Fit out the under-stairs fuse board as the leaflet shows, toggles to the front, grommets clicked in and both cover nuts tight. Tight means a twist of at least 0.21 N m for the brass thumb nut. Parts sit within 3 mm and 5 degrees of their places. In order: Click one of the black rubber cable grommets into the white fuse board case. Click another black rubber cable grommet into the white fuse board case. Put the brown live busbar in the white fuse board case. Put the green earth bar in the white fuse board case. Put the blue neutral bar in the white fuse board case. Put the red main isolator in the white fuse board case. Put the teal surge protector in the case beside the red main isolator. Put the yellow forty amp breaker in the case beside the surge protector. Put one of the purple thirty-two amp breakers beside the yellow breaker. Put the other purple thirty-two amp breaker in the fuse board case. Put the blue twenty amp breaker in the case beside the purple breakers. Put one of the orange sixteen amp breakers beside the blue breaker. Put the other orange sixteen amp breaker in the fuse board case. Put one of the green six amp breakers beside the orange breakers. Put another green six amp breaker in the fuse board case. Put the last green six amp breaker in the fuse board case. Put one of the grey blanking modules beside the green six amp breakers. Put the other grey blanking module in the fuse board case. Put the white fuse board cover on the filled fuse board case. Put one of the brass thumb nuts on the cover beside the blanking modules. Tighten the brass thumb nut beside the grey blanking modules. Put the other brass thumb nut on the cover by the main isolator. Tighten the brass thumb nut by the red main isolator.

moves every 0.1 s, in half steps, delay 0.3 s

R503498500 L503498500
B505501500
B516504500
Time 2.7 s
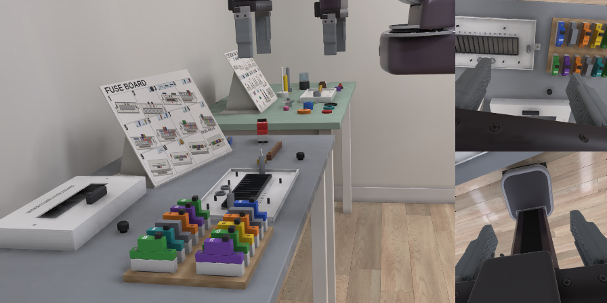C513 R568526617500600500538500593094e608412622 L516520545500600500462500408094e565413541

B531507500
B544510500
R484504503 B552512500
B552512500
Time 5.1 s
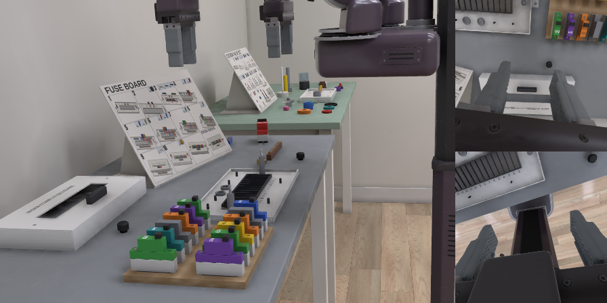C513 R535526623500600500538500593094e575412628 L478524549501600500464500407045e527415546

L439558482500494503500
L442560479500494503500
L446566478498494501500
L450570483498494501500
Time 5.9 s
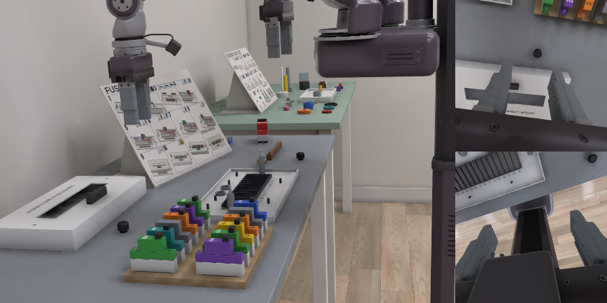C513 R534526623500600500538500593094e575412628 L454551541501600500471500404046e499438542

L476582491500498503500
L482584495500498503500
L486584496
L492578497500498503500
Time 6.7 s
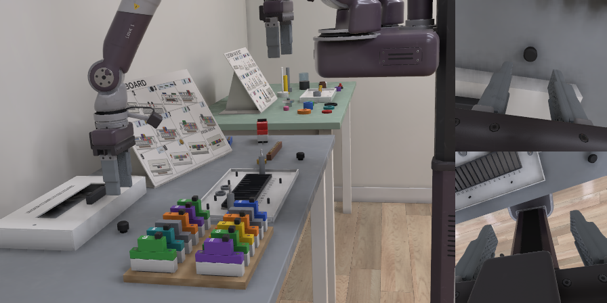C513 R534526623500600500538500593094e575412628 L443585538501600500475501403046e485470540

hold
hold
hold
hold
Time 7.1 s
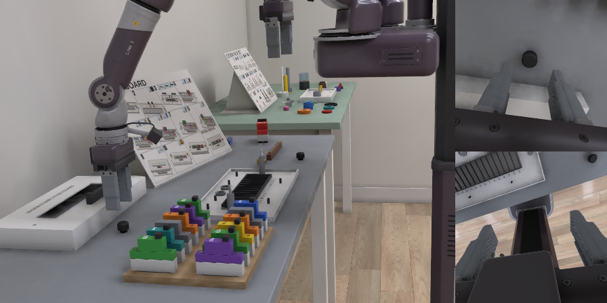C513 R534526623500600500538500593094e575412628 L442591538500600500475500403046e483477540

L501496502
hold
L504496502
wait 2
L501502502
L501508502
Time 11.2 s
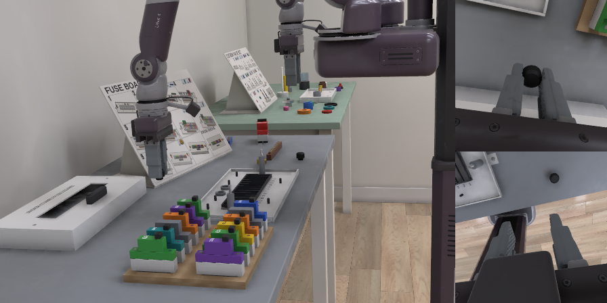C513 R546551658500600499529501596046e558427653 L464582561500600499475499403022e491460558

R512576529501496502500 L568498565
R509580522 L568500565
R506582516 L564510564
R504580507 L560520559
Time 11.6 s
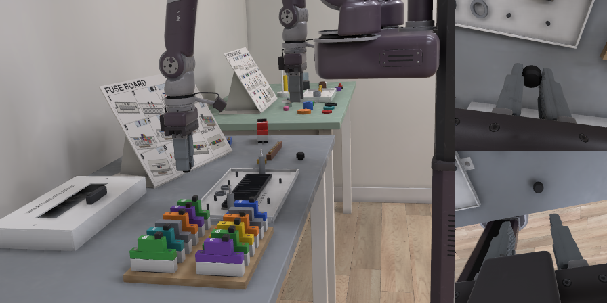C513 R549563666500600500526500596046e554437662 L476582573500600499475499403022e494458567

R503570503 L544538541
R500560500 L527548524
R499542498 L512542511
R500524497e487528509 L504528502501500502500e500520506
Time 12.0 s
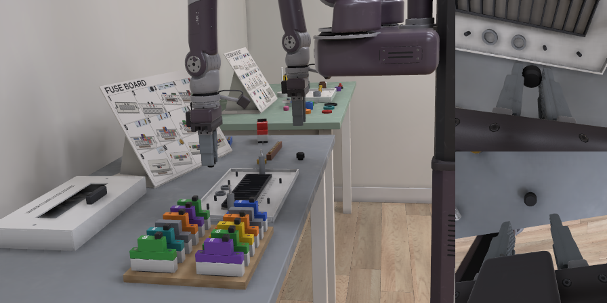C513 R550583670500600499525501597046e547458673 L490585587500600499475500403022e501460582

R500510497 L502512499
hold
R502498499 L502500499
hold
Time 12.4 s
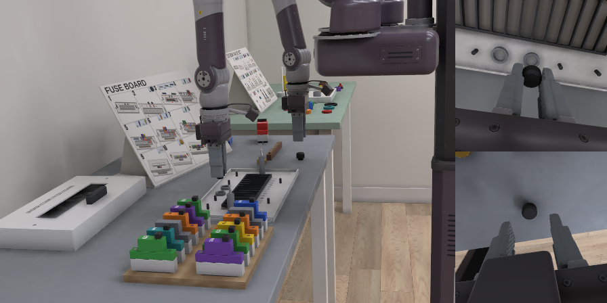C513 R550591670500600500525500597046e545464674 L492593590501600500475500403022e501466584

hold
hold
L500498497
R502496496
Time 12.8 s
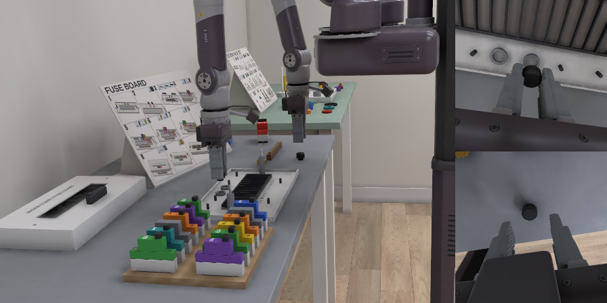C513 R550591670500600500525500597046e544464675 L492593590500600500475500403022e501467584

L502500496
R502498499
L500498497
hold
L502500499
L502506499
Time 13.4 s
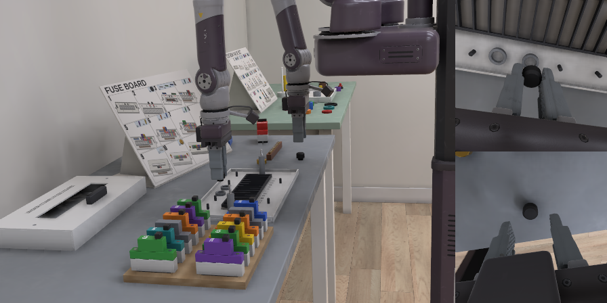C513 R550591670500600500525500597046e544464675 L492593589500600500475500403022e501467584

Re498500501 L500510500e506514498
L501512502
L501510502
L500510500
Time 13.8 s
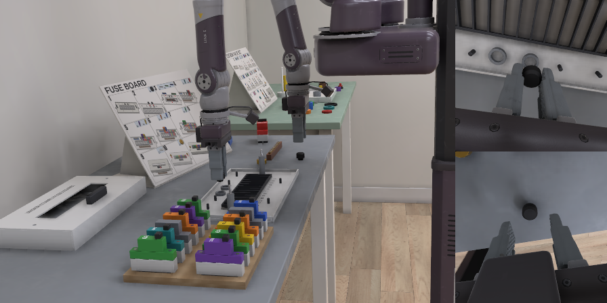C513 R550591670500600500525500597046e544464675 L492594589500600500475500403022e501468584

L500510500
L500510500
L502510499
L503510497
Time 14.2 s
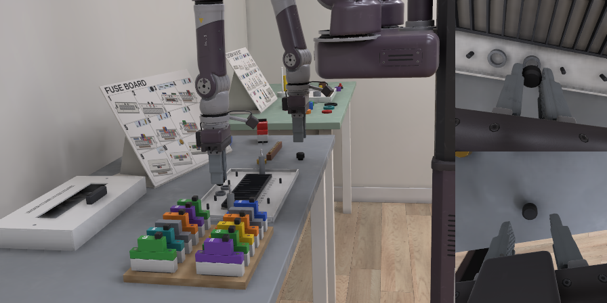C513 R550591670500600500525500597046e544464675 L492597590500600500475500403022e501471584

L502508496
L500506497
L500504497
L502504499
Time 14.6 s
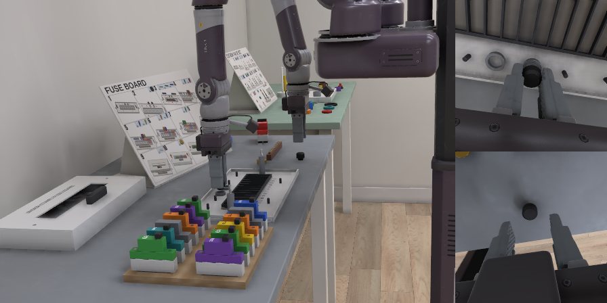C513 R550591670500600500525500597046e544464675 L492599590500600500475500403022e501473584

L502506499
L500504500
L500504500
hold
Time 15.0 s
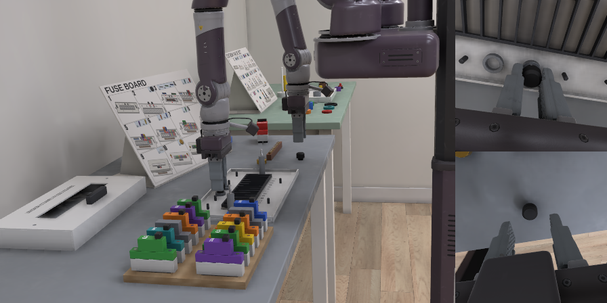C513 R550591670500600500525500597046e544464675 L492601590500600500475500403022e500474584

L503504500
L502504499
L500506500
L502498499
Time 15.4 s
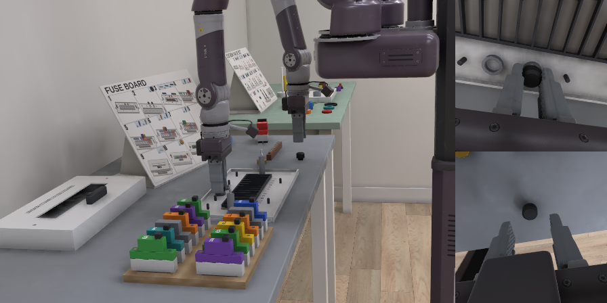C513 R550591670500600500525500597046e544464675 L492602590500600500475500403022e500475584

hold
hold
hold
hold
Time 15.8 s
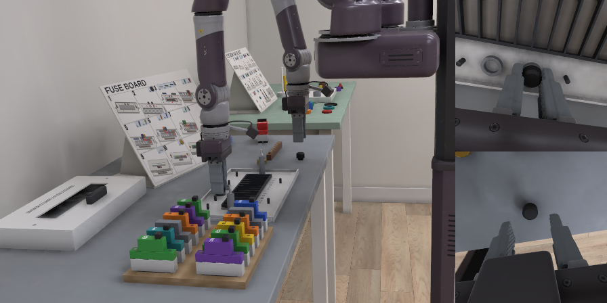C513 R550591670500600500525500597046e544464675 L492602590500600500475500403022e500476584

hold
L500498500
L500500500
L500502500
L501504502
Re498500501 Le506508498
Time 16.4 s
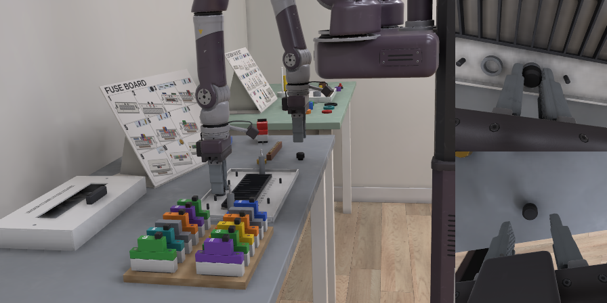C513 R550591670500600500525500597046e544464675 L492602590500600500475500403022e500476584

hold
hold
hold
L501502502
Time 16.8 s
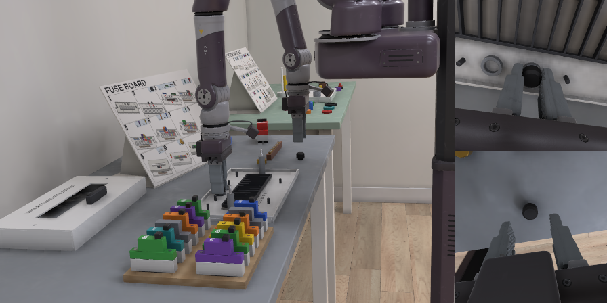C513 R550591670500600500525500597046e544464675 L492602590500600500475500403022e501476584

L501500502
Re498500501 L501498502e509500498
L501496502
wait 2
L501494502
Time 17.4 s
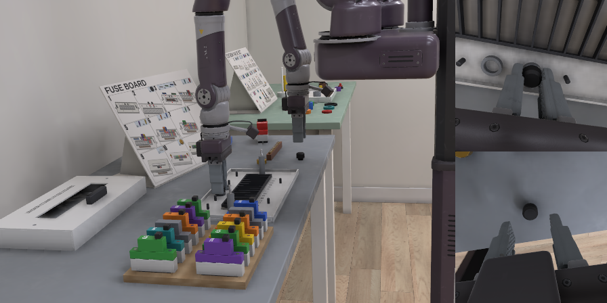C513 R550591670500600500525500597046e544464675 L492602590500600500475500403022e501476583

hold
L502498499
hold
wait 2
L502498499500500500514
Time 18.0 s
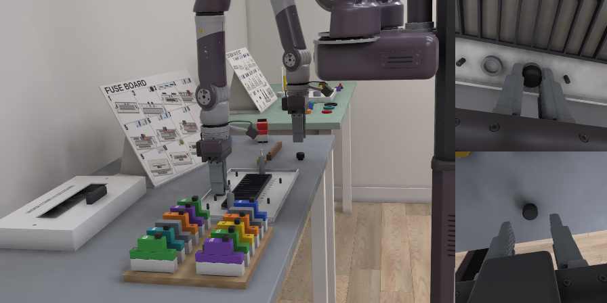C513 R550591670500600500525500597046e544464675 L492602590500600500475500403022e502476583

hold
hold
hold
hold
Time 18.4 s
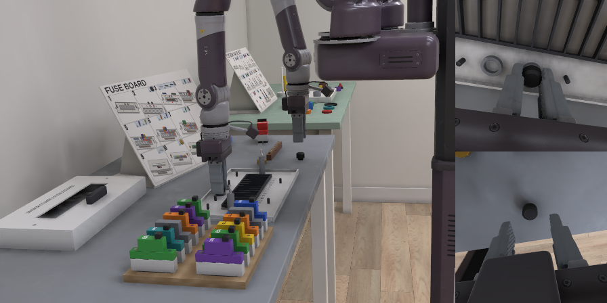C513 R550591670500600500525500597046e544464675 L492602590500600500475500403037e502476583

hold
L503488500
R502500499 L501474502
R502502499 L501454502
R500504497 L503440497500502500500
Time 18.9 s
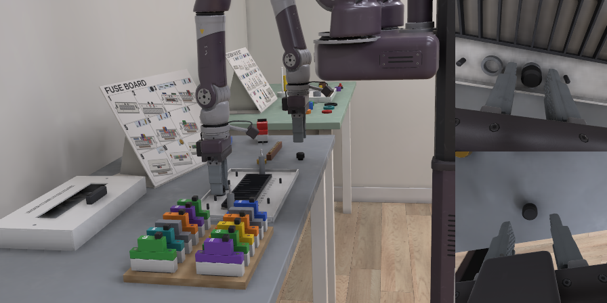C513 R550591670500600500525500597046e544464675 L492602590500600500475500403036e502476583

R500506497 L502426487500506500500
R503506497 L500422473500510500500
R503506497 L497428457500518500500
R502506499 L494442444499528498500
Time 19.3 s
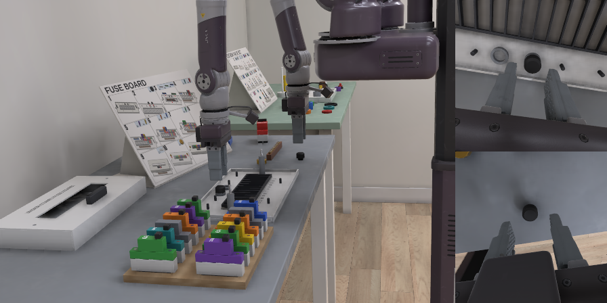C513 R549592670500600500525500597046e544465675 L492592590500600500474500403036e503468582

R500506497 L489460433499534498500
R500506497 L486474427499534498500
R502506499 L488484428500534500500
R503506500 L490488429500536500500
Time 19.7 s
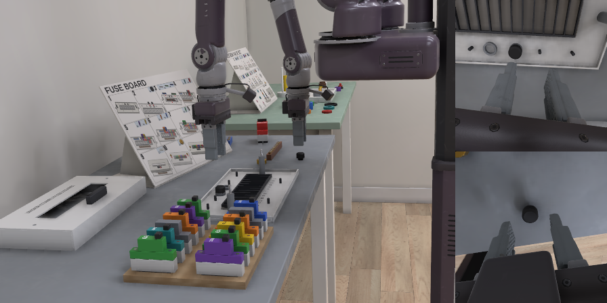C513 R550594670500600500525500597046e543467675 L491577579500600500457500410036e505452571

R503506500 L493488429498536501500
R502508499 L493488429497536500500
R502508499 L490488429499536498500
R500508497 L489488430500534500500
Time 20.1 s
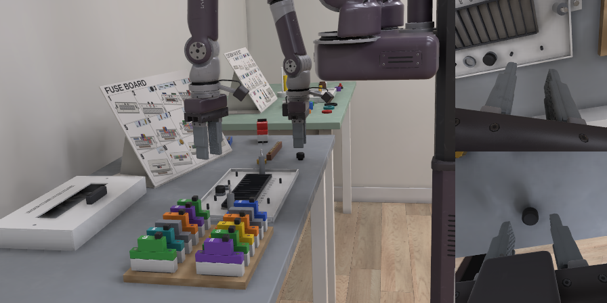C513 R550595670500600500525500597046e543469676 L488575566500600501438501422036e503449563

R500506497 L490488431498534501500
R502506499 L493488429498536501500
R502508499 L495488427499536498500
R500508500 L493488426499536498500
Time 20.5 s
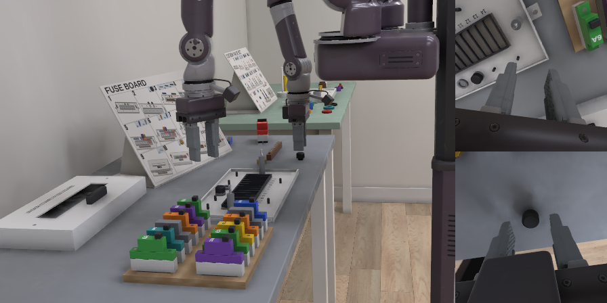C513 R550598670500600500525500597046e543471676 L486572550500600500418500443036e502447548

R500506500 L492488427498534501500
R503506500 L492486430498534501500
R504508499 L490486429498536501500
R504508499 L489486427500536500500
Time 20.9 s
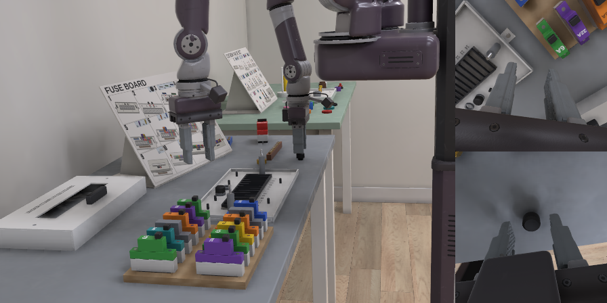C513 R549599670500600500525500597046e542473676 L484570535500600501406500465036e502445537

R502508499 L490488429499534498500
R502506499 L490488429497536500500
R502506499 L489488430498536501500
R503508500 L490486431498534501500
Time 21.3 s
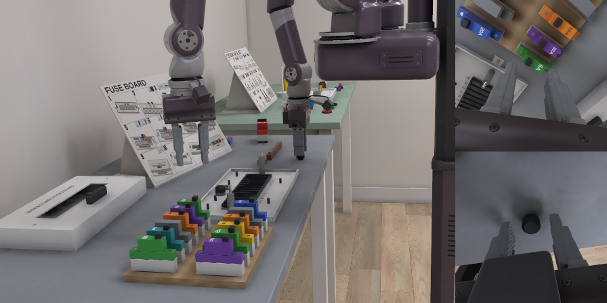C513 R550601670500600500525500597046e542475676 L482567521500600501401500490036e504444527

R503508500 L493486434497532500500
R501504502 L495490443499528498500
R501502502 L497494460500520500500
L497494476498510501500
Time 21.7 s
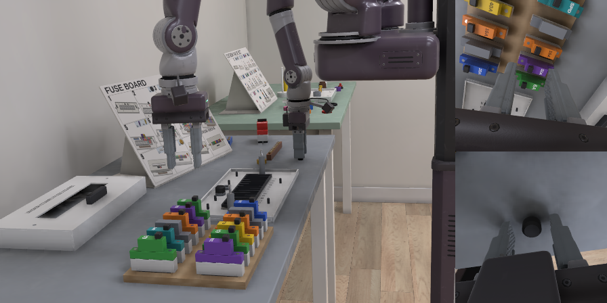C513 R550603670500600500525500597046e542476677 L480565508500600501401500512036e506444520

L502496490
hold
L503498500500500500500
hold
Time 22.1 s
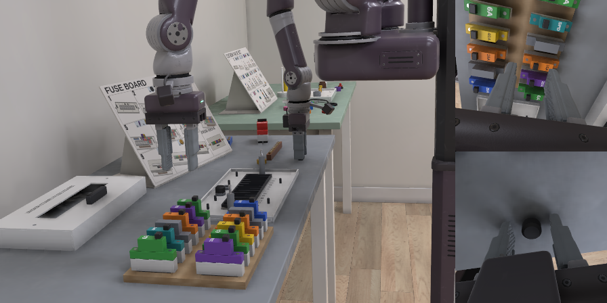C513 R550603670500600500525500597046e542477677 L479564501500600500403500524036e507444515

hold
hold
hold
R503500500
R504500502 L504498502
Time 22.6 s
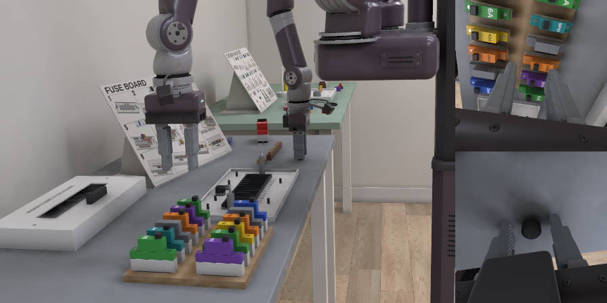C513 R550603670500600500525500597046e542477677 L479564501500600500403500524036e507444515

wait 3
R500500500500500500460
R500500500500500500460
R503498500500500500460
R503498500500500500477
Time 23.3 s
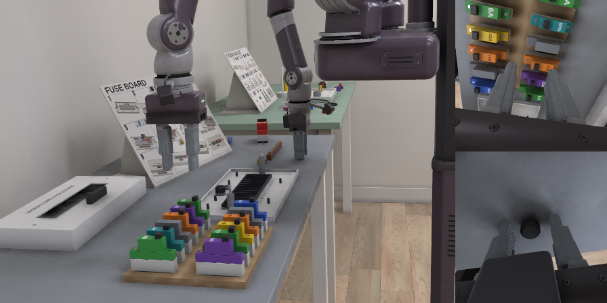C513 R550604670500600500525500597046e542477677 L479564501500600500403500524036e507444515

hold
hold
hold
hold
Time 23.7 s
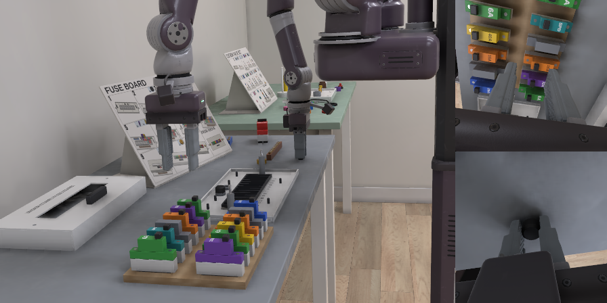C513 R550604670500600500525500597023e542477677 L479564501500600500403500524036e507444515

R501490502
R501476502
R503456500
R503436500
R496422495
R488416486
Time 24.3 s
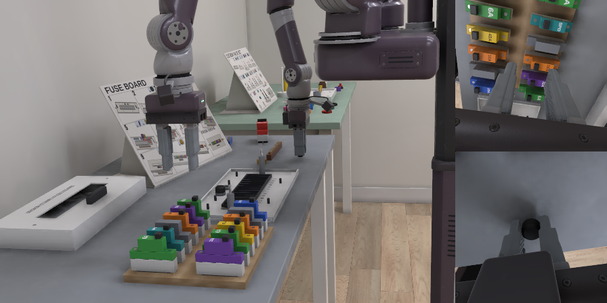C513 R550600670500600500525500597023e542475677 L479564501500600500403500524036e507444515

R477424467
R465440451
R453468437
R445488431 L501498502
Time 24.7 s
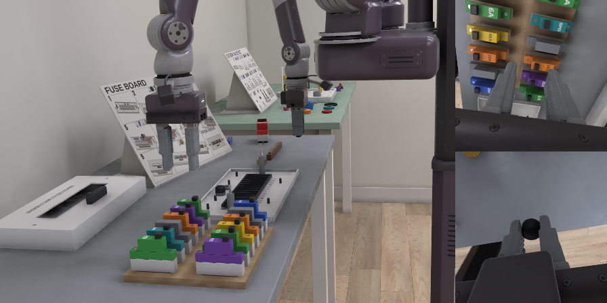C513 R548584668500600501525499597023e544460672 L479564501500600500403500524036e507444515

R444498427
R444500427
R442500425
R441500424
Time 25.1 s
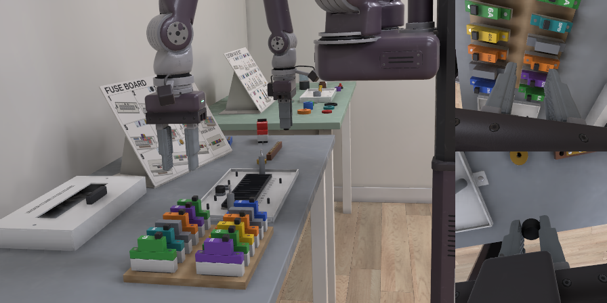C513 R536578653501600501525499597023e537451652 L479564501500600500403500524036e507444515

R442500425
R441498427e496506432 Le499500498
R440496425
R438496424
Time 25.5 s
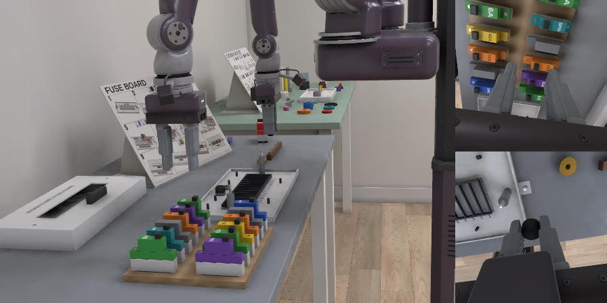C513 R525578639500600500525499597023e533452640 L479564501500600500403500524036e507444515

R442498425
R444498424
R444498424
R445500428
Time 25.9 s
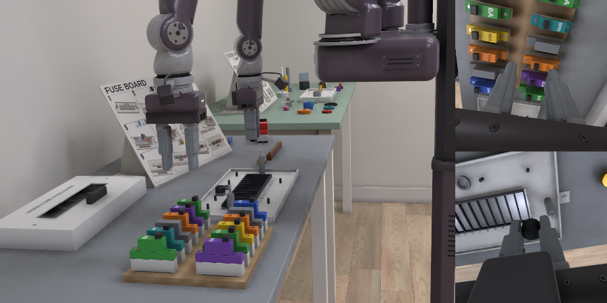C513 R511578621501600501525499597023e531454623 L479564501500600500403500524036e507444515

R448518434
R455538443
R471556464
R487560482
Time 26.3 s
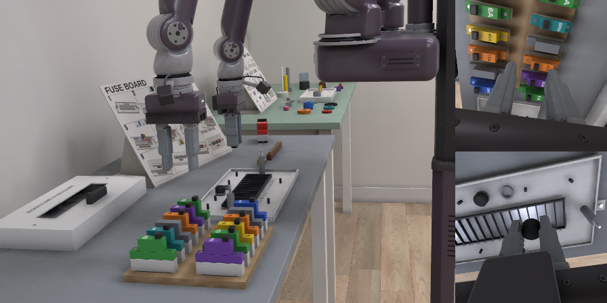C513 R501579608501600501525499597023e529457615 L479564501500600500403500524036e507444515

R499548496
R501532502
R503514503
hold
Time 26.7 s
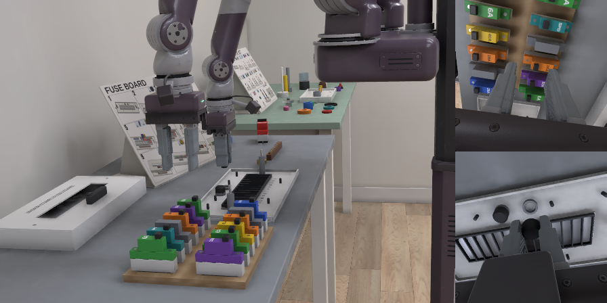C513 R496590601501600500525499597023e526469610 L479564501500600500403500524036e507444515

hold
R503500500
R503504500
R503508500
R501508502
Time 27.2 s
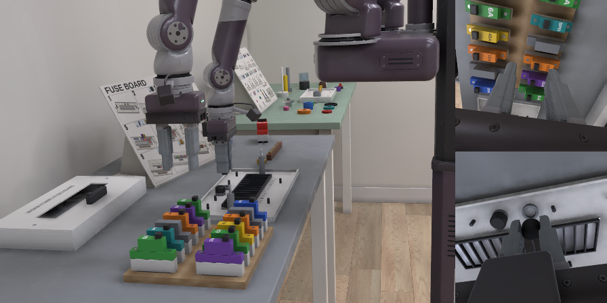C513 R496593601500600500525500597023e525473610 L479564501500600500403500524036e507444515

R503510500
R503510500
R503512500
R502510499
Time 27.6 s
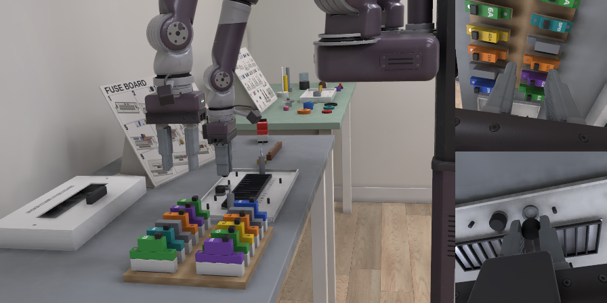C513 R496594601500600500525500597023e525474610 L479564501500600500403500524036e507444515

R502510499
R504510499
R503510500
R503508500
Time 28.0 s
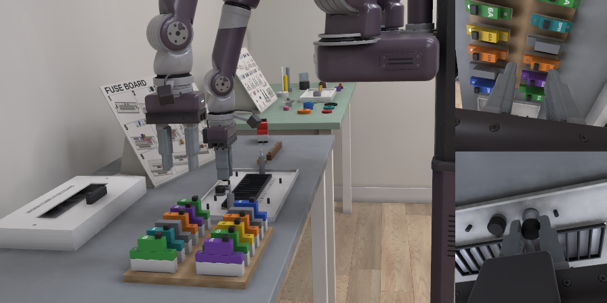C513 R496597601500600500525500597023e524477609 L479564501500600500403500524036e507444515

R501508502
R501506502
R501504502
R503504500
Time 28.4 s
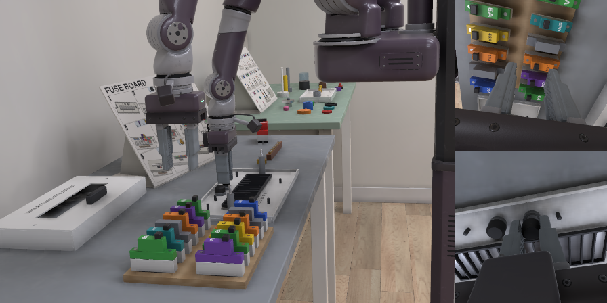C513 R496600601500600500525500597023e524479609 L479564501500600500403500524036e507444515

hold
R503504500
hold
R503498500
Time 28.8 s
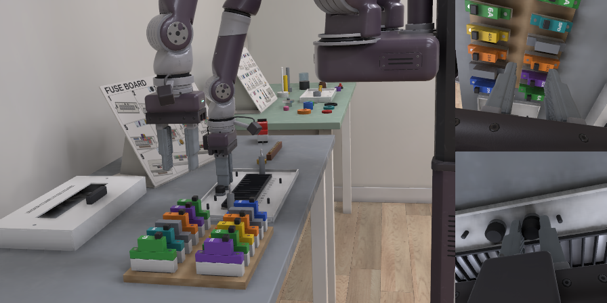C513 R496601601500600500525500597023e524480609 L479564501500600500403500524036e507444515

hold
hold
hold
hold
hold
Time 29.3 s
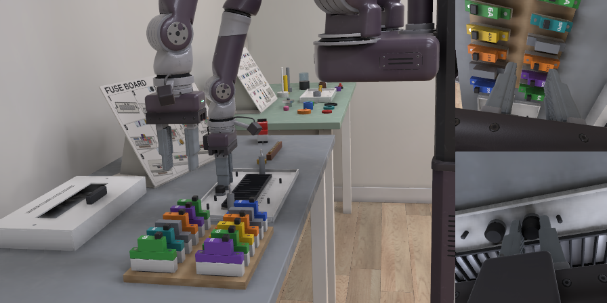C513 R496601601500600500525500597023e524480609 L479564501500600500403500524036e507444515

hold
R503500500
R503502503
R501504502
R503504500
R503504500
R503504500
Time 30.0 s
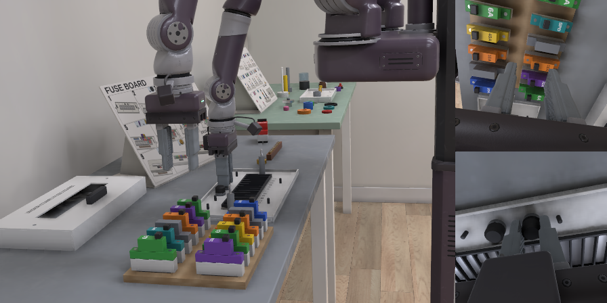C513 R496601601500600500525500597023e524480609 L479564501500600500403500524036e507444515

R503504500
R503504500
R503504500
hold
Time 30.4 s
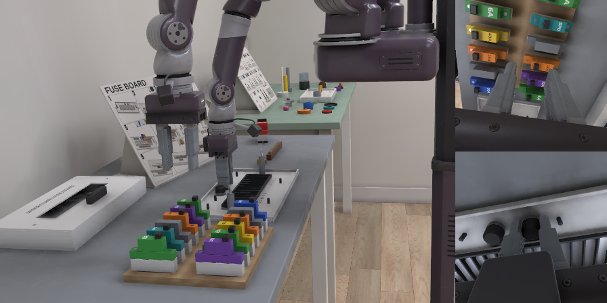C513 R496602601500600500525500597023e524481609 L479564501500600500403500524036e507444515

hold
R503502500
R503498500
R503496500
R503494500
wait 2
